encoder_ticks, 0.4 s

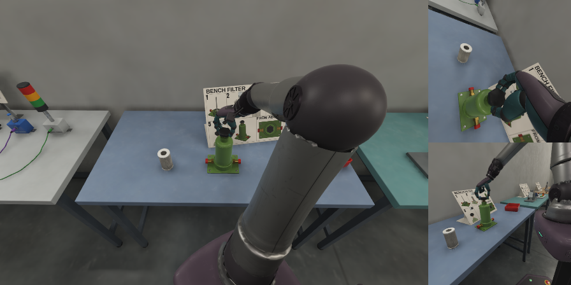R joints 63 16 31 106 32 41 -76, 475 -179 223, 0 -1 -100, 94 34 0, 41, tips 14 19 124, 24 76 125, 6 75 125, -10 43 56, -22 41 51. Torso joints 716. Base. Camera 11 115 742, 60 -32 -73, -47 -88 0
2761,2235,2401,3258,2415,2514,1189,41,14,19,124,24,76,125,6,75,125,-10,43,56,-22,41,51,716,0,0,2048

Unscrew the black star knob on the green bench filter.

2751,2445,2480,3007,2229,2915,827,27,19,56,111,21,56,121,6,57,119,-10,42,56,-21,41,51,717,0,0,2048
